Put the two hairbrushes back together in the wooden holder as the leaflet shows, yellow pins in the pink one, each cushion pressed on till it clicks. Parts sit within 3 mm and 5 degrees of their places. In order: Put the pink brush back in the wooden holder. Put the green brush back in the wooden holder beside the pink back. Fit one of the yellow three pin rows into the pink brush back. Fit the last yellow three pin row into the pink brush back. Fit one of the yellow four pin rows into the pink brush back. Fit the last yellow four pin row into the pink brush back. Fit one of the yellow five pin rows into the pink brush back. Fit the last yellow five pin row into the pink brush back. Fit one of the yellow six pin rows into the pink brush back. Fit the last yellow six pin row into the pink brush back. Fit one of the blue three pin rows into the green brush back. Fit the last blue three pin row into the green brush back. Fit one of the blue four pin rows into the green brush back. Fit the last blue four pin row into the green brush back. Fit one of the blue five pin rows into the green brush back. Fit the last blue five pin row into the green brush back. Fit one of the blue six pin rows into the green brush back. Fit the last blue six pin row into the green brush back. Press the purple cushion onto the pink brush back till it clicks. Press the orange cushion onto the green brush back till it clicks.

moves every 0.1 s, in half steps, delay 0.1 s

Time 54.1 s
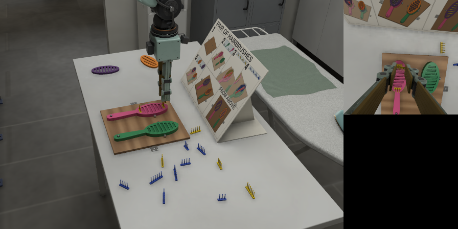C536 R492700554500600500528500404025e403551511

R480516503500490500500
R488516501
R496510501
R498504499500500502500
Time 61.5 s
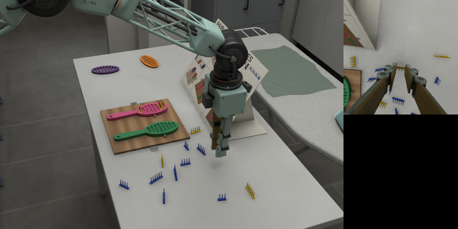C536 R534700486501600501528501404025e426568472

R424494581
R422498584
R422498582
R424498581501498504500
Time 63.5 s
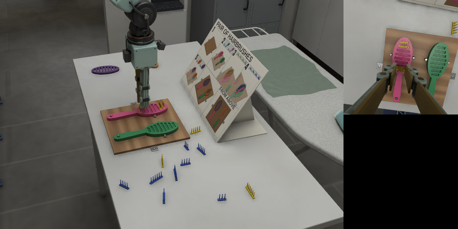C536 R474704549500600500532501405025e395541509

R502516500
R500518500
R500514500
R500512500
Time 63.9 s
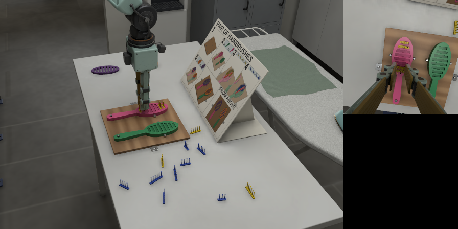C536 R474707549499600500532500405025e397542510

R500512500
R500510500
R500506500
R500504500
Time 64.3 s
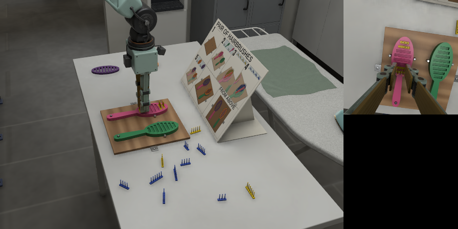C536 R474709549499600500532500405025e397543511

hold
hold
R500502500500500500516
hold
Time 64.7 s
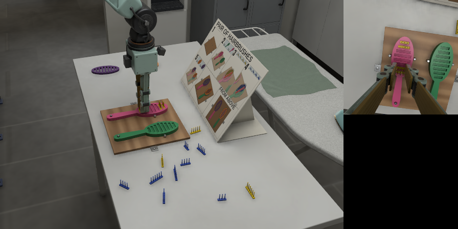C536 R474709549500600500532500405026e397543511

hold
hold
hold
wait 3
R500484500
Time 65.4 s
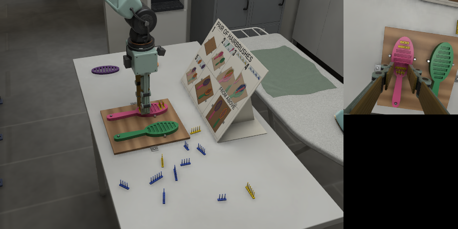C536 R474709549500600500532500405041e397544511

R500466498
R501446489
R508442473
R516456442500506500500
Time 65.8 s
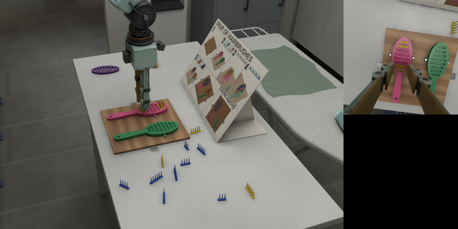C536 R474701548500600500532500405041e394538507

R525480413500512500500
R531500395499514502500
R532504391499514502500
R532502391498514500500
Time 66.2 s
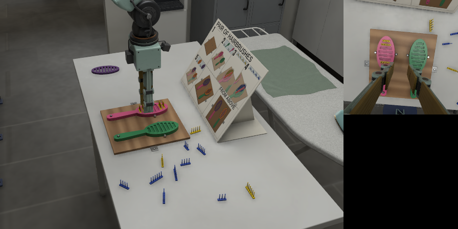C536 R480697529500600501524501403041e397536495

R532504389498512499503
R532504389498512499500
R530506389498514500500
R530508391498514500500
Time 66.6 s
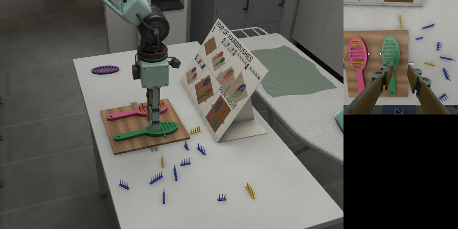C536 R486698506500600501515501401044e401536481

R530516398498512499500
R523530422498510499500
R516542449
R506540476
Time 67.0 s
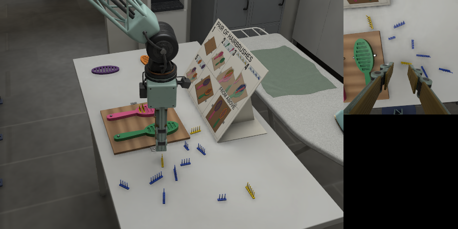C536 R492703486499600502506502400044e407540472

R502528491
R500514500
hold
hold
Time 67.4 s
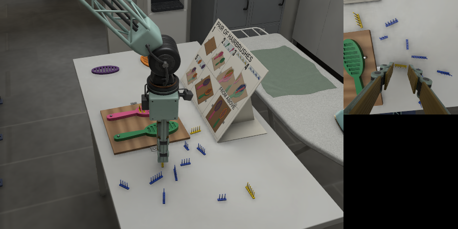C536 R493708484499600501506501400044e408542472

hold
R500512500
R498520500
R500526500
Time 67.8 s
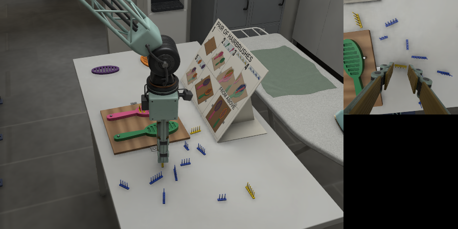C536 R492709484500600500507500400044e409543472

R500522500
R500516500
R500512500
hold
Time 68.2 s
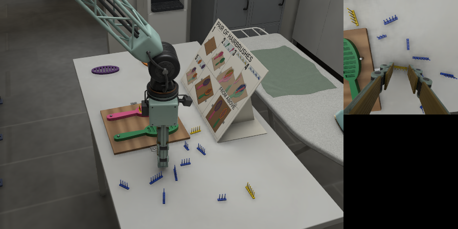C536 R492713484500600500507500400044e411545472

hold
R500500500500500500460
R500500500500500500460
R500502500500500500460
hold
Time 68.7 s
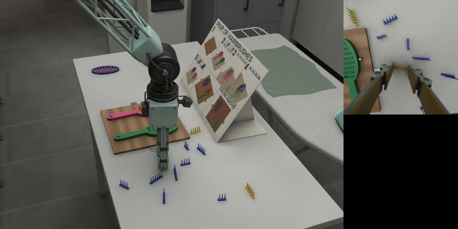C536 R492714484500600500507500400039e411545472

R500500500500500500465
hold
hold
hold
R500486500
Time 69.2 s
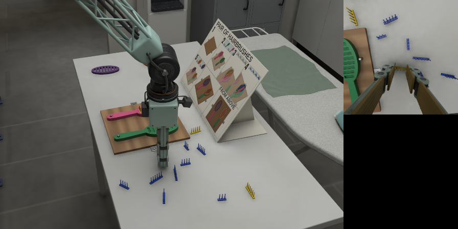C536 R492714484500600500507500400033e411545472

R499468502
R497440511
R494426526500498500500
R486440557499494502500
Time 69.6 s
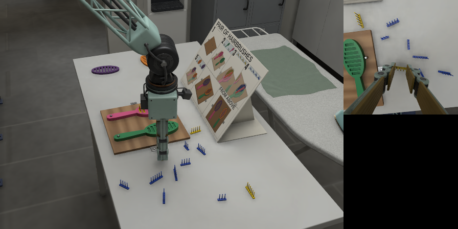C536 R492703487500600501507501400033e405539473

R481470589499490502500
R478494607499486502500
R476498609500486500500
R476500609502486500500
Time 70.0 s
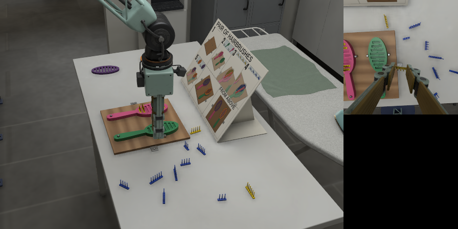C536 R487699507500600499516499401033e401537485

R476500607502488501500
R476500607502488501500
R474500608504486501500
R475502605504486499500
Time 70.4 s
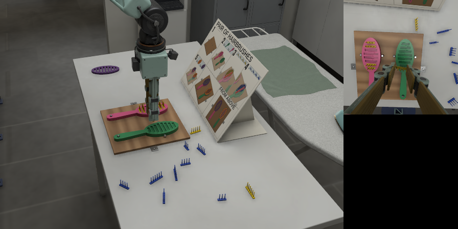C536 R482699530500600499525499403033e398538498

R478504599502488500500
R482512583502490501500
R485520564
R491522537504498501500
